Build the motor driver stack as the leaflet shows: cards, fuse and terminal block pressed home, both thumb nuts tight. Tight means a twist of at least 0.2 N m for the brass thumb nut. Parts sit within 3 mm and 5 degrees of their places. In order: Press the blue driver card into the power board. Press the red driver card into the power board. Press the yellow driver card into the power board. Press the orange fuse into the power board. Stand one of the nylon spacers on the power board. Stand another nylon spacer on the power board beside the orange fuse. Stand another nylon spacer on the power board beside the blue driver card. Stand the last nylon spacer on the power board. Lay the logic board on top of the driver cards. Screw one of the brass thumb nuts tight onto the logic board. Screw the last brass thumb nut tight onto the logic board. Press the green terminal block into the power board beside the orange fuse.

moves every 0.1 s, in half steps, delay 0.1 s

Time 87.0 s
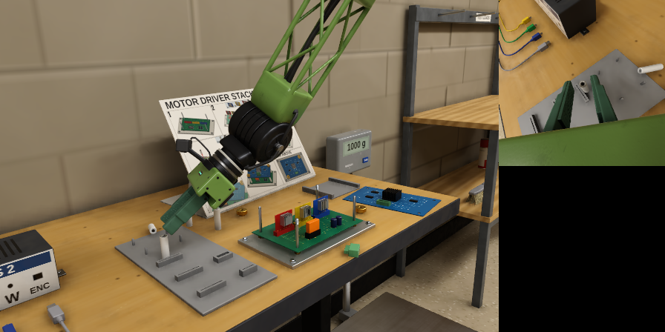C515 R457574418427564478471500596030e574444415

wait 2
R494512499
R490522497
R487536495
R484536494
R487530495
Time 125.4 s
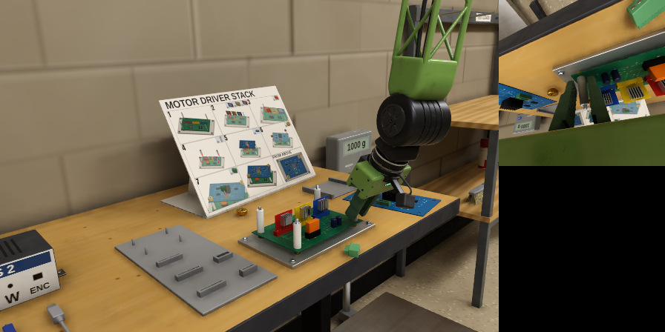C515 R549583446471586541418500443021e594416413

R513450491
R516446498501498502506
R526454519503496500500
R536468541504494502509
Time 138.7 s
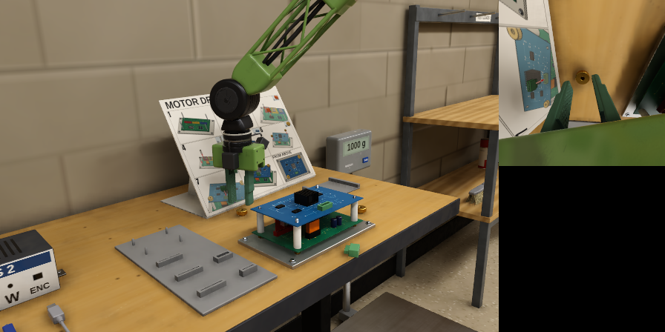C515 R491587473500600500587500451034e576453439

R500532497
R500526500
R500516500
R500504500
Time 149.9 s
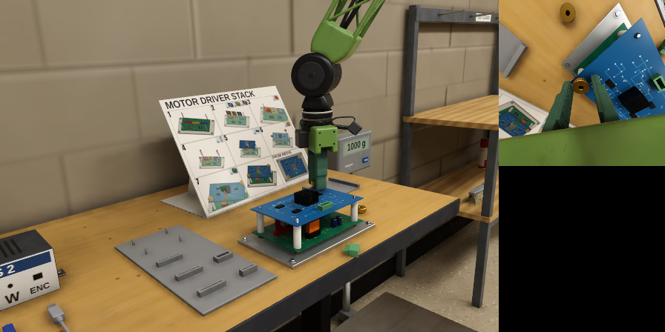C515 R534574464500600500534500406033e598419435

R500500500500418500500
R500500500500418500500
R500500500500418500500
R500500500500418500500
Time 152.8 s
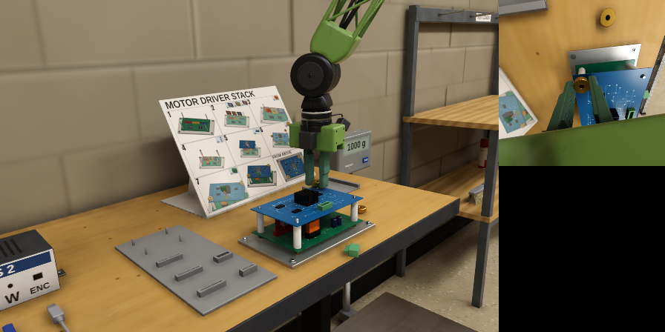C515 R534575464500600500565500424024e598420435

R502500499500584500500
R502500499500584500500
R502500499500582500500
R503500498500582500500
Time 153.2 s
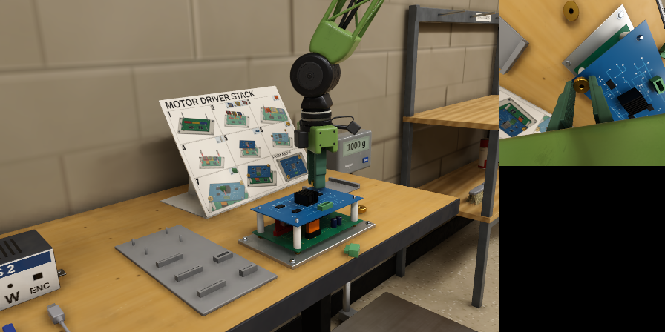C515 R533575464500600500509500400024e598420435

R503500498500582500500
R503500498500582500500
R503500498500582500500
R503500498500584500500
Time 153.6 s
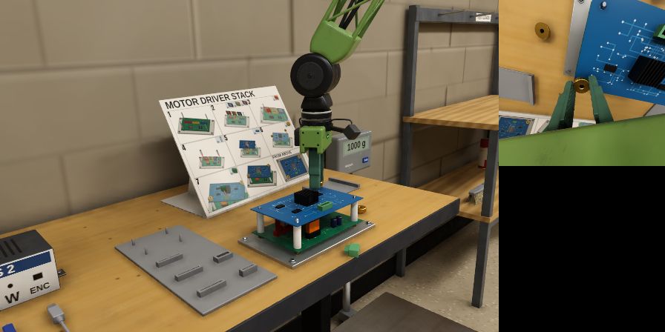C515 R533575464500600500451500413024e598420435

R502500496499584498500
R502500496499582498500
R502500496500582500500
R502500496500582500500
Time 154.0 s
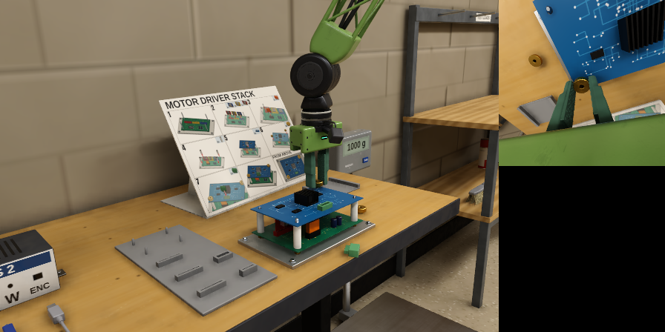C515 R534575465500600501410500457024e598420435

R502500496500582500500
R502500496498582501500
R502500496498582501500
R499500496500582500500
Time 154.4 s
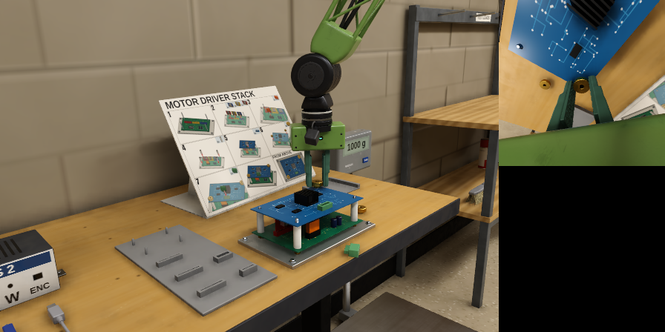C515 R534575465500600500401500517024e598420435

R499500496500582500500
R499500496498582501500
R499500496498584501500
R499500496498584501500
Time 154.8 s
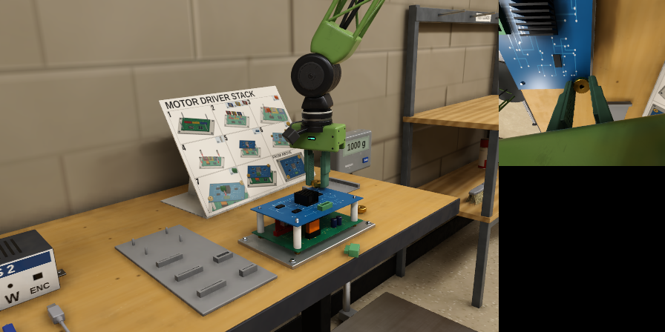C515 R534575465500600500429500570024e598420435

R499500496500582500500
R499500496500582500500
R498500497498582501500
R498500497498582501500
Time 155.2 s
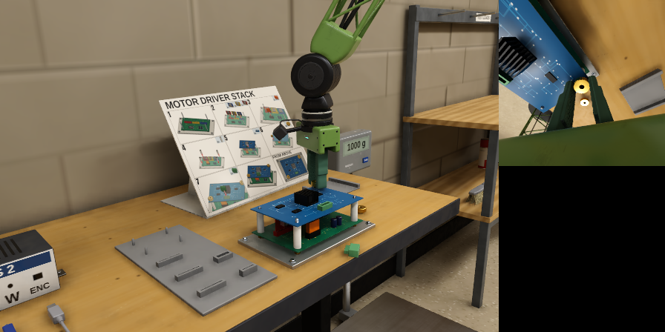C515 R534575464500600500482500598024e598420435

R499500498500578500510
R499500498500552500509
hold
hold
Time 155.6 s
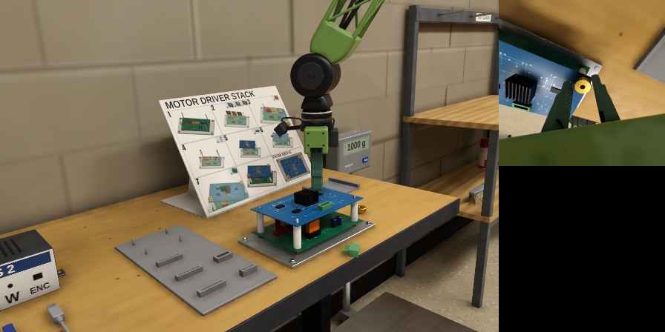C515 R534575464500600500520500598033e598420435

R500500500500496500500
R500500500500470500500
R499500498500438500500
R500500500500422500500
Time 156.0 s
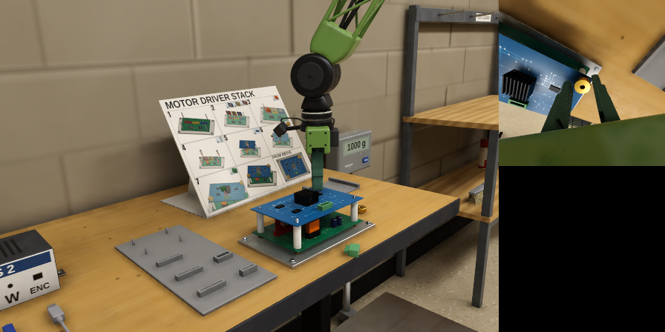C515 R534575464500600500498500600033e598420435

R500500500500418500500
R500500500500416500500
R500500500500416500500
R500500500500418500500
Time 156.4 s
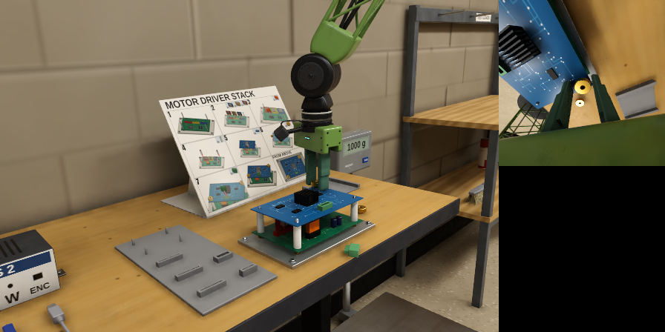C515 R534575464500600500441500580033e598420435

R500500500500418500500
R500500500500418500500
R500500500500418500500
R500500500499418498500
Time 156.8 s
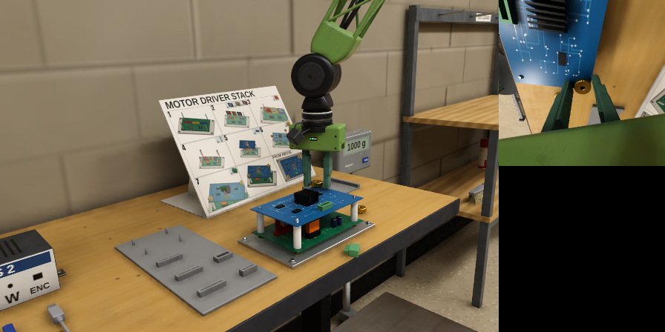C515 R534575464500600500405500532033e598420435

R500500500499418498500
R500500500500418500500
R500500500500418500500
R500500500500416500500
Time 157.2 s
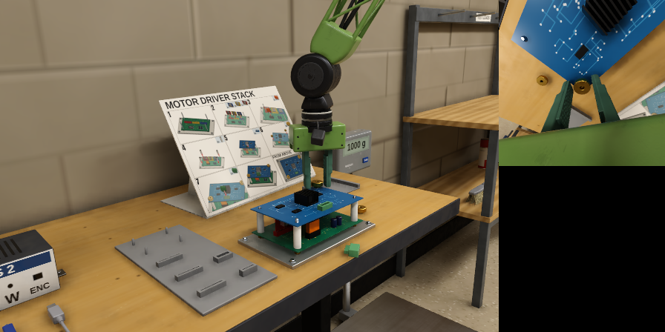C515 R534575464500600500404500472033e598420435

R500500500500416500500
R500500500500418500500
R500500500500418500500
R500500500500418500500
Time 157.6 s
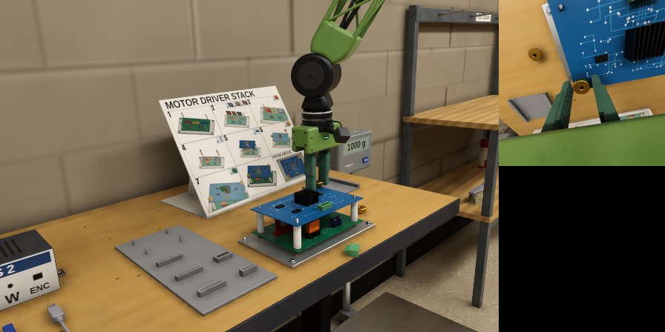C515 R534575464500600500438500422033e598420435

R500498500500418500500
R500500500500418500500
R500502500500418500500
R500500500500418500500
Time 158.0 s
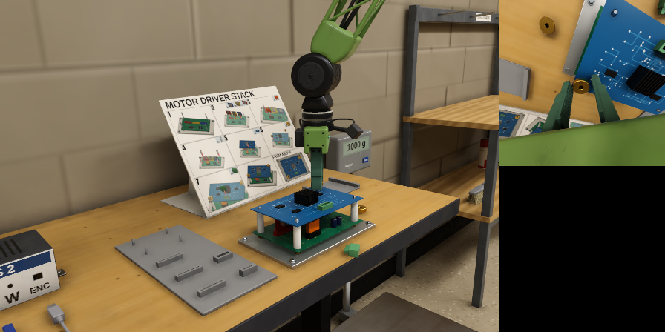C515 R534575464500600500494500400033e598420435

R500500500500418500500
R500500500500418500500
R500500500500418500500
R500500500500418500500
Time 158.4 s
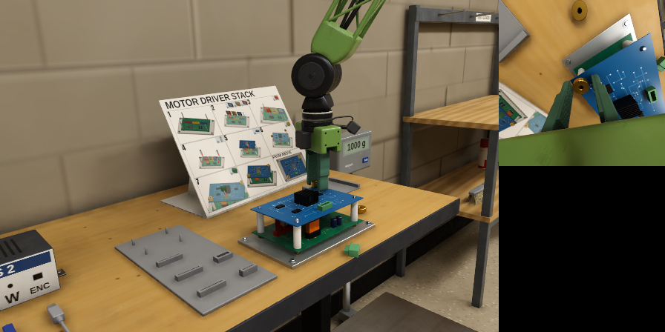C515 R534575464500600500552500414033e598420435

R500500500500416500500
R500500500500416500500
R500500500500418500500
R500500500502418499500
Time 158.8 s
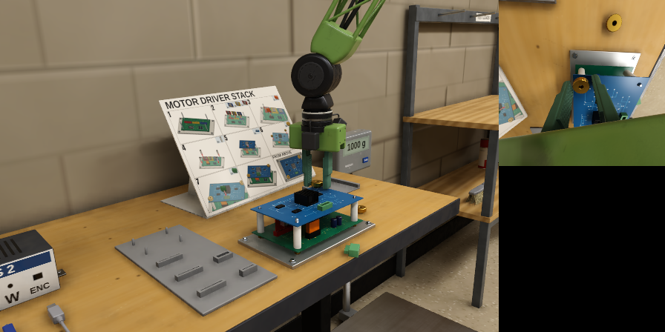C515 R534575464500600500592500460033e598420435

R500500500502418499500
R500500500500418500500
R500500500500418500500
R500500500500420500500
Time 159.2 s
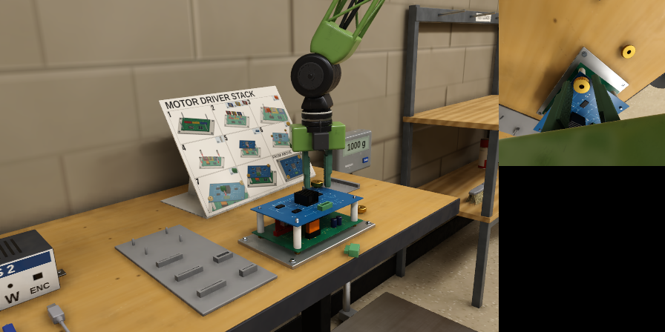C515 R534575464500600500598500520033e598420435

R500500500500444500500
hold
hold
R500500500500500500467
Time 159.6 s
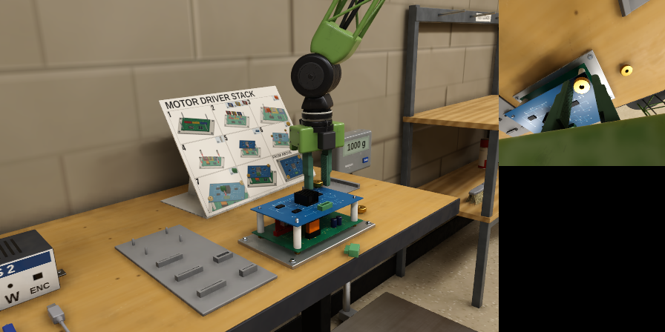C515 R534575464500600500590500543033e598420435

hold
hold
hold
hold
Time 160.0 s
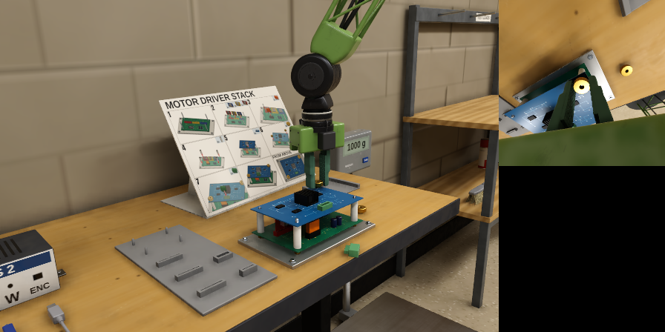C515 R534575464500600500590500543024e598420435

hold
R500498500500534500500
R500498500500568500500
R500498500500582500500
R500498500500582500500
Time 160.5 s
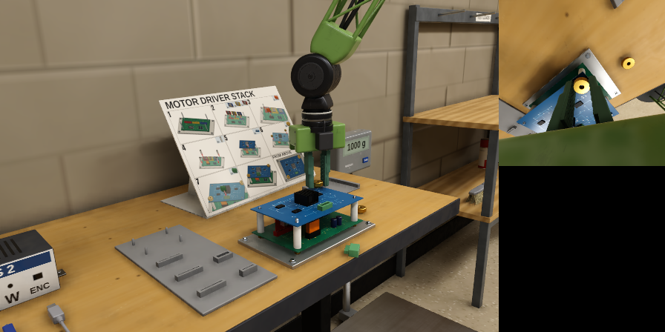C515 R534575464500600500599500513024e598420435

R500498500500582500500
R500498500500584500500
R502498499500584500500
R502498499500582500500
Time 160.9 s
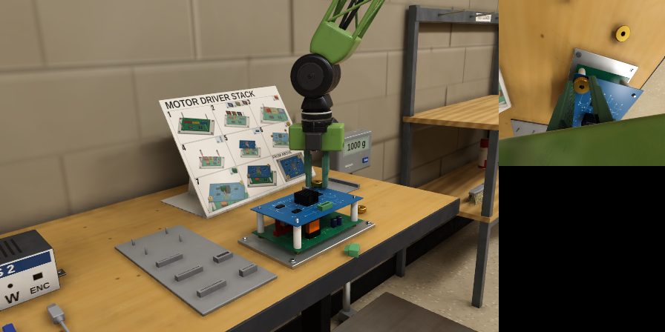C515 R534575464500600500588500453024e598420435

R502498499500582500500
R502498499500582500500
R502498499500582500500
R502498499500582500500
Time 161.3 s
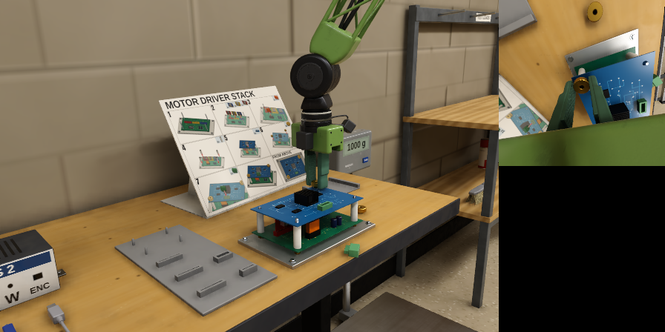C515 R534575464500600500546500411024e598420435

R502498499500584500500
R502498499500584500500
R502498499500582500500
R502498499500582500500
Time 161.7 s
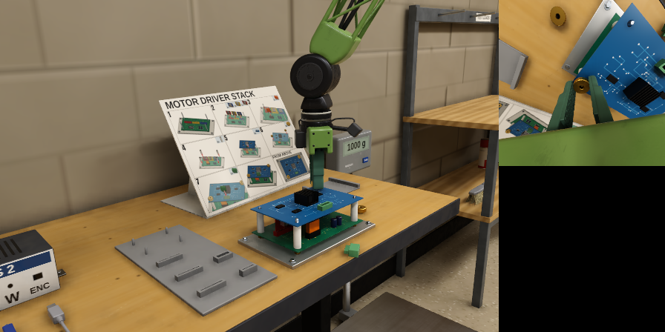C515 R534575464500600500486500401024e598420436

R503498498500582500500
R502498496500582500500
R502498496500582500500
R502498496500582500500
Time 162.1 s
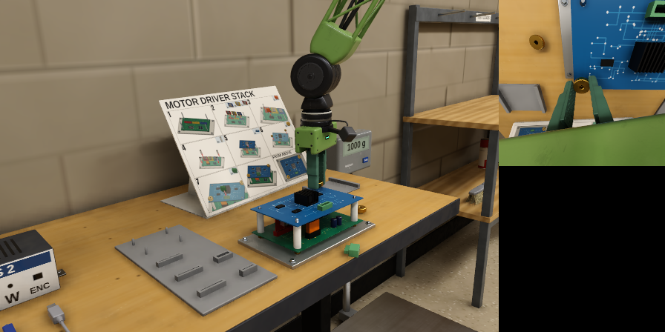C515 R534575464500600500432500426024e598420436

R502498496500584500500
R502498496499584498500
R502498496499582498500
R500498497500582500500
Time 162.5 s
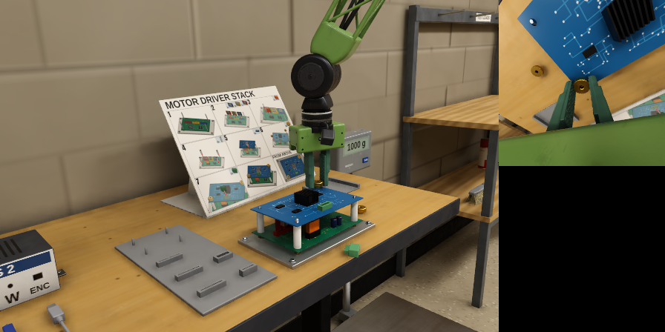C515 R534575464500600500402500479024e598420435

R500498497500582500500
R500498497498582501500
R500498497498582501500
R500498497500582500500
